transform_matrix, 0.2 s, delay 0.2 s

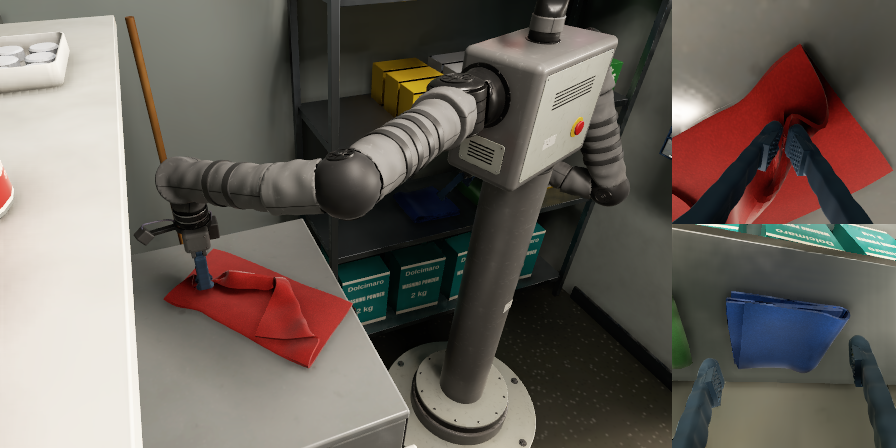R 325 -241 142, 48 0 -88, 0 100 0, 124. L 261 721 338, 2 1 -100, 94 -35 2, 5. Camera -480 994 1037, 61 -52 -60, -65 -76 0
right matrix: -0.878 0.000 0.479 0.325 0.000 1.000 0.000 -0.241 -0.479 0.000 -0.878 0.142; gripper: 0.124
left matrix: 0.350 0.936 0.022 0.261 0.937 -0.350 0.007 0.721 0.015 0.018 -1.000 0.338; gripper: 0.005

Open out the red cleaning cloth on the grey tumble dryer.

left matrix: 0.682 0.724 -0.101 0.298 0.729 -0.664 0.168 0.696 0.054 -0.189 -0.981 0.364; gripper: 0.000
